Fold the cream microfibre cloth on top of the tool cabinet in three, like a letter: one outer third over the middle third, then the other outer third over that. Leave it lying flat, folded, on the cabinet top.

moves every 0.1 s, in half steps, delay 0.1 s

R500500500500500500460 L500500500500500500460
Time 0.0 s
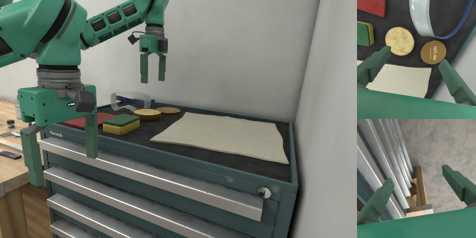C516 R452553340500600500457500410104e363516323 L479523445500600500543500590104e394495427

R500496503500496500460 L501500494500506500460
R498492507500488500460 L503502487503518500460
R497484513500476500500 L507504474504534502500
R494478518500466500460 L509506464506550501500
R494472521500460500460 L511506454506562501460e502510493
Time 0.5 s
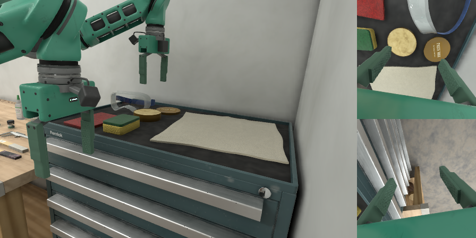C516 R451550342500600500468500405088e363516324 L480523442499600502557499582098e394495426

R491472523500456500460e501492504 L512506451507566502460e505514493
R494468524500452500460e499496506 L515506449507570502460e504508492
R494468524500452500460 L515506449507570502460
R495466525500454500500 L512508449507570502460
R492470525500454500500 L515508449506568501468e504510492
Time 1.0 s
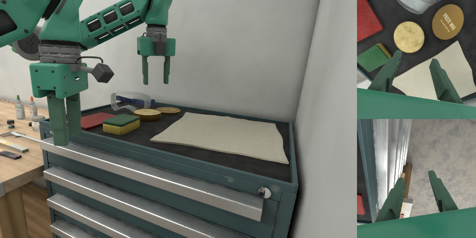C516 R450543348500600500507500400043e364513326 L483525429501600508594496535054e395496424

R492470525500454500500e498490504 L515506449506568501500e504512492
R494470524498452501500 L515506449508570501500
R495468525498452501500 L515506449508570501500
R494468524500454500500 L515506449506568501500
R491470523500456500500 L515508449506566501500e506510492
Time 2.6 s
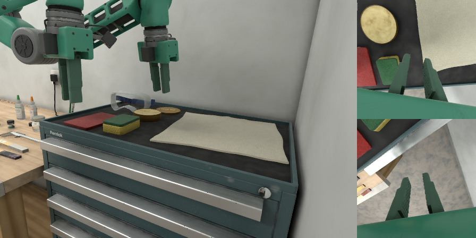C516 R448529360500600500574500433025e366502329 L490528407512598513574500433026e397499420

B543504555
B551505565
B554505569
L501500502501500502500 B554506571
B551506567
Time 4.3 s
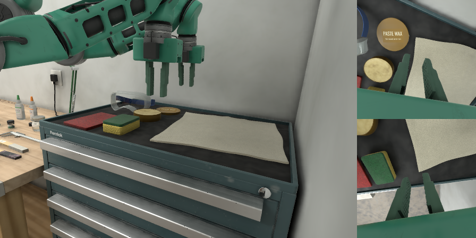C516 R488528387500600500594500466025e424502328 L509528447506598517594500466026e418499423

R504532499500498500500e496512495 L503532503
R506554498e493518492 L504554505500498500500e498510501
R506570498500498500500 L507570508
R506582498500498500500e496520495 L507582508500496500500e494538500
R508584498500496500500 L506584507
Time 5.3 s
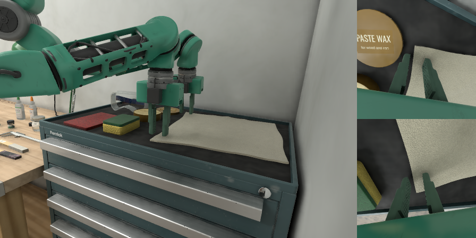C516 R490555387500600500595500469025e422510325 L511554450505598516595500469026e416508423

L500504500
hold
hold
R499506498 L500506500
R499510498 L500510500
R498510499 L498510501
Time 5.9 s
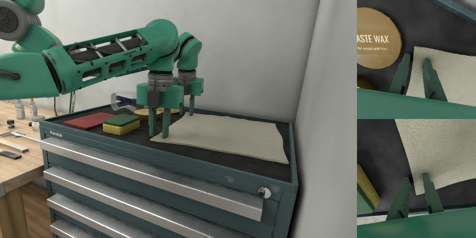C516 R490556387500600500595500469025e421511324 L511555450506598516595499469025e415509423

R498510499
L496510499
R498510499501500502500
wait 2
R497512497501500502475 L496512499501500502475
R497514497 L496514501
hold
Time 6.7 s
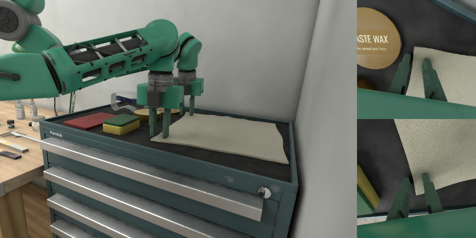C516 R490556387501600501595500469024e421511324 L511555450507598516595499469025e415509423

R495512497 L496512501
R493512498499500502500
L494510500
hold
R496508499
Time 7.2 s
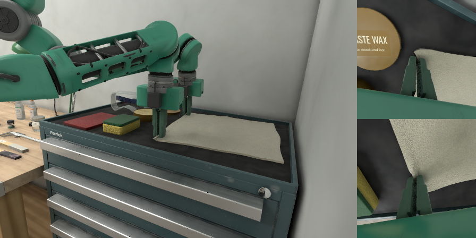C516 R490557387501600500595499469004e421511324 L511556450506598516595499469003e415509423

L496508499
R495506497 L496506499
R489494499 L490494501
R482482503 L482482503
R469474509 L469474509
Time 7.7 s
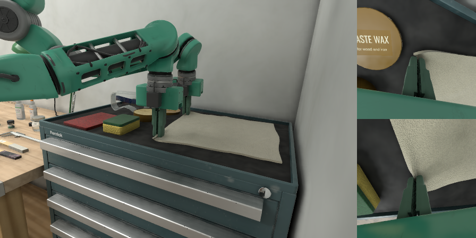C516 R489556387500600500595500469003e421511324 L510555450506598516595499469002e415509423

R460472514 L460472514
R456480513 L456478515
R464486511 L462486513
R479494506 L479494508
hold
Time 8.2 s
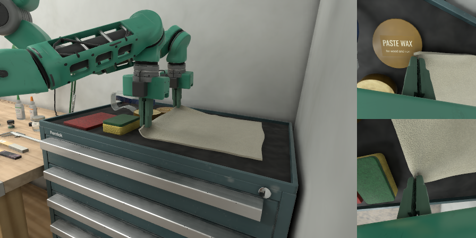C516 R480551390500600500595500469003e417511323 L501550453506598516595499469002e408508422

R500500500 L500500500
hold
R500500500
R502498499 L504498499
R512492497 L513492496
R527482492 L529482492
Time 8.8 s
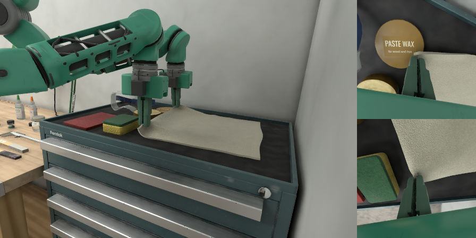C516 R480550390500600500595500469003e417511323 L501550453506598517595500469002e407508422

R544470485 L549468484
R559462481 L565462479
R571468477 L578468475
R578480475 L586480473
R580494475 L589494470
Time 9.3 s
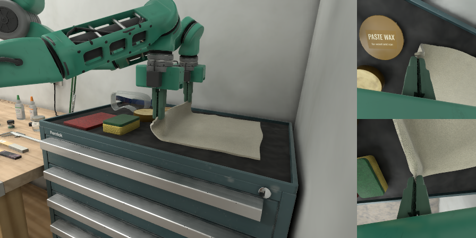C516 R491543386500600500595500469003e424506326 L514543449505598517595500469002e420505424

R578506475 L585506471
R569520478 L576520474
R559530481 L567530479
R551540483 L557540481
R546542485500500500515 L552544485500500500515
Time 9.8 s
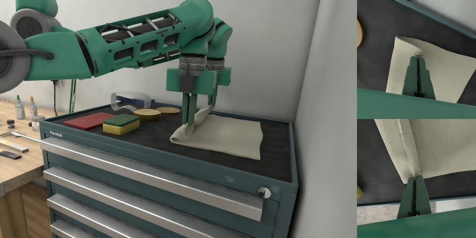C516 R510546381500600500595500469003e434503328 L534545442505598517595500469002e438502424

R538538487 L542538488
R529528492 L530528489499500498500
L515516496
R504504499
hold
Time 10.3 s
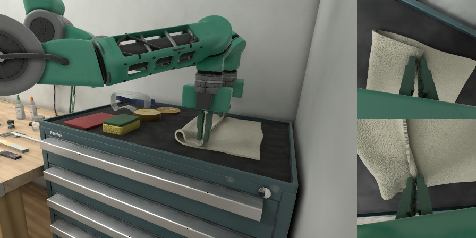C516 R518554378499600500595501469008e439503328 L543553439505599516595500469012e446501423

hold
hold
R500500500
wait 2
R515498496 L515496494e514484498
R532492489500500500508 L532492489500500500508
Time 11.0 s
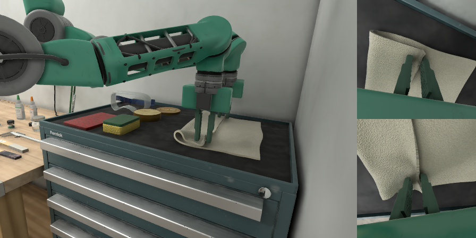C516 R518554378499600500595500469018e439503328 L544553439506598516595500469017e446501423

R552482485 L549482484502500499500
R561476480 L553476482506500498500
R573464479 L563462480510502497500
R586454473 L573452479513502494500
R588448474 L577446480515502494500
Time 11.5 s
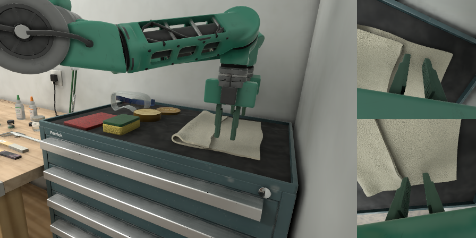C516 R533548373499600500595501469026e448496330 L557547435507598521595500468025e457493421

R583452476 L569452480513500496500
R565462481499502498500 L554462484512500497500
R546472487 L538472489507500496500
R521488494 L517486495
L506496498502500499500
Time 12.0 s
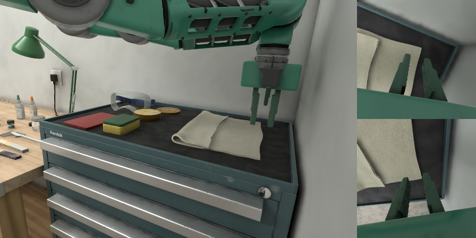C516 R550538368500600500595500468026e462480331 L571537431510595530595500468025e470481417

R500500500
hold
hold
R500514500 L502514499
R498530499500502500500 L503530497500502500500
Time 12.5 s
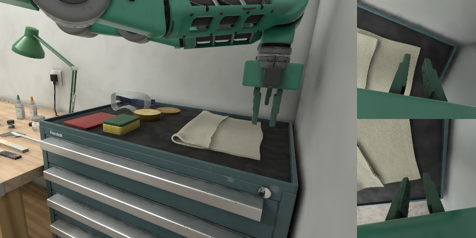C516 R550538368500600500595500468026e463479331 L571537430510595531595500468025e470480417

R493552498 L503552495
R493564498502502499500 L507562494500504500500
R496564499500502500500 L505562496
R498554499500502500500 L503552497
R501536502 L500538500
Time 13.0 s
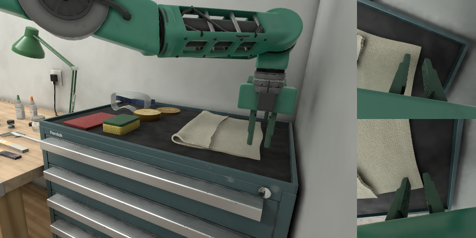C516 R549552367500600500594500466026e462484330 L572550429511595531594500466025e472482416

R500526500500500500474 L500526500499500498474
R502516499 L501518502
R500512500 L501512502
hold
R495512497500500500500
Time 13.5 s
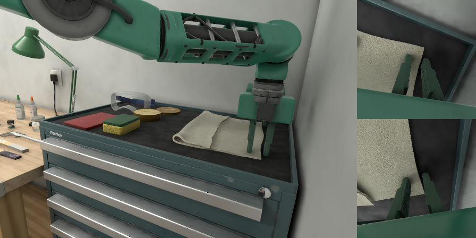C516 R549556368500600500594500466022e463484331 L573555430512594531594500466017e472483416

R497512497 L498508501
L500508500
hold
hold
hold
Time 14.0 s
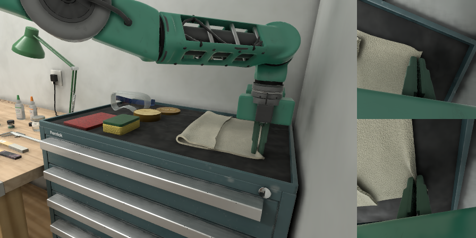C516 R549557368500600500594500466004e462485330 L573555430512594531594499466003e472483416

R497506497 L496504499
R497494497 L496492499
R498480499 L494480502
R496468501 L496468501
R497464503 L497466503
R496478499 L496476501
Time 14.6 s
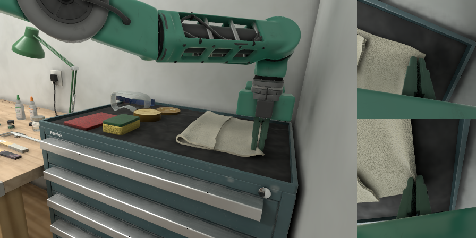C516 R549553368500600500594500466004e462485330 L572552430512595531594499466003e471484416

hold
hold
hold
hold
hold
R489492505 L489492505
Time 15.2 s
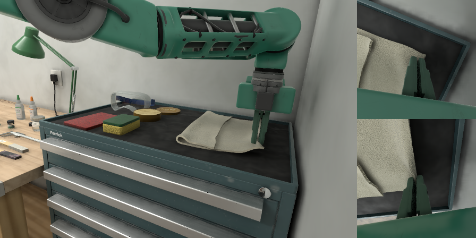C516 R548550368500600500594500466004e461485330 L572549430511595531594500466003e470483417

R476482509 L474482510
R454472515 L451472518
R441466519 L436468523
R430468524 L422470527
R425478528 L415478531
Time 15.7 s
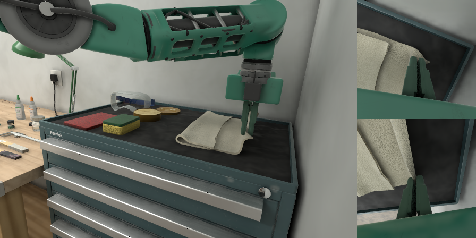C516 R540545370500600500594500466004e455490330 L563544433512595530594499466003e462490418

R419494528 L411492532
R420504527 L411504532
R428516525 L419516530
R436524523 L429526527
R443534521 L438534522
